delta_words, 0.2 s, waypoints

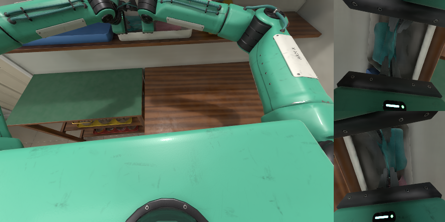R -109 307 640, -24 64 73, -6 -76 65, 6. L -195 306 634, 12 64 76, 5 76 -65, 6. Base. Camera 1468, 0 90 45, 100 0 0

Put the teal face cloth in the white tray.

R right 2 up 2 near 9 tipnear 2 close 1 L right 1 near 10 tipnear 2 close 1 B500500500
